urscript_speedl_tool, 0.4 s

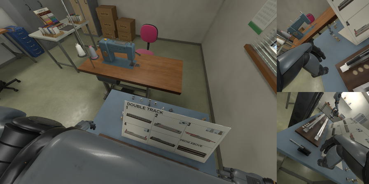R 453 649 -81, -7 99 8, -94 -10 34, 29, tips 16 24 123, 26 69 125, 6 70 124, -13 40 66. L -298 611 135, 0 100 0, -27 0 -96, 29, tips 17 -24 123, 26 -70 125, 6 -69 124, -13 -40 66. Base. Camera 738, 0 81 59, 100 0 0

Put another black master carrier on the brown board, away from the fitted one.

speedl(in_tool([0.092, 0.030, 0.038, 0.21, 0.10, -0.05]), a=5) # right
rq_move(178) # right
set_thumb([0.000, 0.000, 0.000]) # right
set_index([0.000, 0.000, 0.000]) # right
set_middle([0.000, 0.000, 0.000]) # right
set_ring([0.000, 0.000, 0.000]) # right
speedl(in_tool([0.000, 0.000, 0.000, 0.00, 0.00, 0.00]), a=5) # left
rq_move(178) # left
set_thumb([0.000, 0.000, 0.000]) # left
set_index([0.000, 0.000, 0.000]) # left
set_middle([0.000, 0.000, 0.000]) # left
set_ring([0.000, 0.000, 0.000]) # left
set_base([0.000, 0.000, 0.000])
